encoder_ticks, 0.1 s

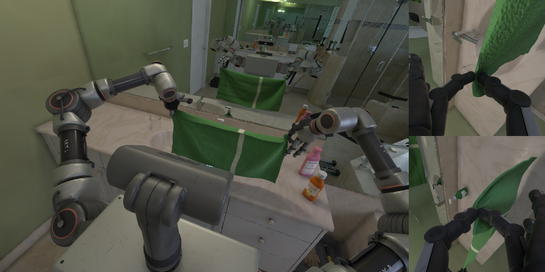R joints 103 51 -71 84 -88 78 15, 668 -258 368, 58 33 -74, -72 -22 -66, 0, tips 0 -8 145, 23 78 145, 0 7 147, -23 78 145. L joints 128 45 -104 89 -99 81 -126, 667 297 367, 65 17 -74, -73 -13 -67, 0, tips 0 9 145, 23 -84 143, 0 -9 148, -23 -78 145. Torso joints 700. Base. Camera -83 -101 795, 78 24 -57, 34 -94 7
3219,2629,1237,3004,1044,2931,2221,0,0,-8,145,23,78,145,0,7,147,-23,78,145,3506,2560,866,3063,922,2968,612,0,0,9,145,23,-84,143,0,-9,148,-23,-78,145,700,0,0,2048

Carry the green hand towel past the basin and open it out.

3220,2629,1237,3005,1043,2931,2222,0,0,21,126,23,78,145,0,-35,115,-23,77,145,3506,2560,866,3064,921,2969,613,0,0,-21,127,23,-89,140,0,36,114,-23,-78,145,700,0,0,2048
